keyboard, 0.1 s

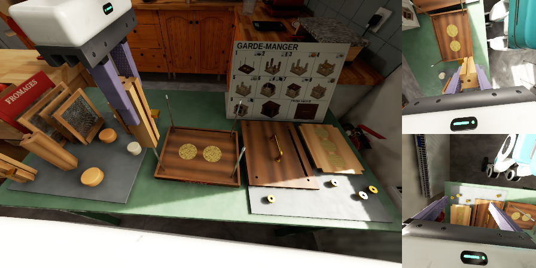R 421 202 74, 0 100 0, -99 0 10, 128. L -124 198 209, 0 100 0, -10 0 -100, 36. Base. Head 6 53. Camera 496, 0 80 61, 100 0 0

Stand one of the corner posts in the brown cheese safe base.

L> d1 f4 x10
